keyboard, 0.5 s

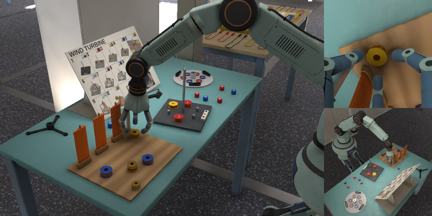R -99 662 1003, -10 99 7, 7 8 -99, 50, tips 0 -33 147, 28 16 146, -29 16 147. Base. Camera 713, 0 50 86, 100 0 0

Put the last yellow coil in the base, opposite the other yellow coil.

> f12 w1 x1
